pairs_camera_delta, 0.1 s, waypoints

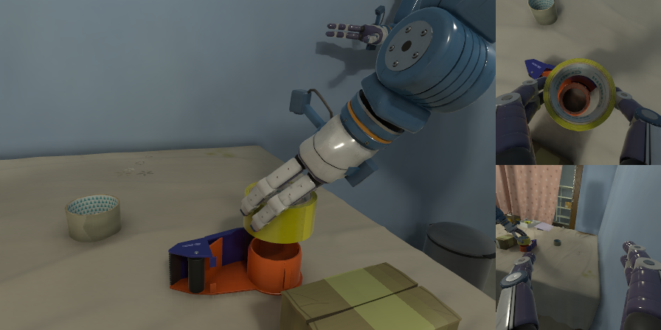R 300 -389 981, -85 19 -49, -51 -48 72, 126, tips 0 -75 146, 12 74 147, -12 74 147. L 43 49 433, -50 58 64, 67 -21 71, 88, tips 0 55 146, 12 -50 147, -12 -50 147. Camera 290, 4 -95 -31

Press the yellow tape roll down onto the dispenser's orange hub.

R: position x=+0 y=+0 z=+0 rotation rx=+0.1 ry=+0.4 rz=-0.1 | L: position x=+0 y=+7 z=-1 rotation rx=-0.1 ry=+0.1 rz=+0.0 grip=-15 thumb thumb_x=+0 thumb_y=-19 thumb_z=+0 index index_x=+0 index_y=+15 index_z=-1 middle middle_x=+0 middle_y=+16 middle_z=-1
